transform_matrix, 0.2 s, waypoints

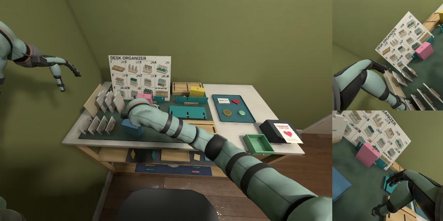R 463 80 952, 7 -2 -100, 96 -25 7, 66, tips 12 0 105, 18 78 105, 3 78 105. L 487 389 1139, 0 0 -100, -100 0 0, 81, tips 13 10 103, 18 -89 104, 3 -89 105. Base. Camera 131 6 1385, 66 3 -75, 4 -100 0
right matrix: 0.254 0.965 0.071 0.463 0.967 -0.254 -0.015 0.080 0.003 0.073 -0.997 0.952; gripper: 0.066; thumb: 0.012 0.000 0.105; index: 0.018 0.078 0.105; middle: 0.003 0.078 0.105
left matrix: 0.001 -1.000 -0.002 0.487 -1.000 -0.001 0.000 0.389 0.000 0.002 -1.000 1.139; gripper: 0.081; thumb: 0.013 0.010 0.103; index: 0.018 -0.089 0.104; middle: 0.003 -0.089 0.105
base: 0.000 0.000 0.000

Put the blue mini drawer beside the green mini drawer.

right matrix: 0.250 0.967 0.053 0.458 0.968 -0.250 -0.008 0.122 0.005 0.053 -0.999 0.951
left matrix: 0.000 -1.000 -0.002 0.487 -1.000 0.000 0.000 0.389 0.000 0.002 -1.000 1.139
